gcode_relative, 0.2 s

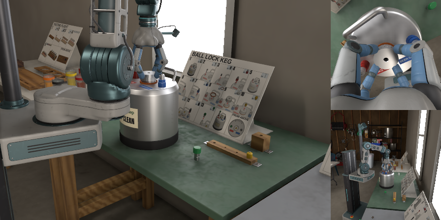R 384 124 251, 0 0 -100, -86 -51 0, 53, tips 0 -36 157, 36 0 157, 0 36 157, -35 0 157. Base. Camera -64 -1020 554, 39 86 -34, 91 -41 1

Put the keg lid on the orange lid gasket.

G91 G1 X0.0 Y0.0 Z0.0 A0.0 B0.0 C0.0 S37.8
M100 (index) 1.0 0.0 0.0
